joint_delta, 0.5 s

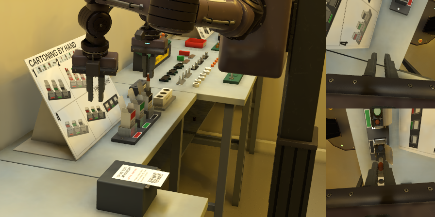R joints 116 29 -115 120 -69 14 89, 388 -91 154, 0 -1 -100, 100 1 0, 11. L joints 121 74 -116 119 -81 14 57, 411 299 185, 4 -17 -98, -97 -23 0, 15. Torso joints 781. Base. Camera -101 1540 612, 24 -92 -32, -96 -27 6

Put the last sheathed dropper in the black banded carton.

R447479461481538437495498 L500501500500500499500500 B500500500
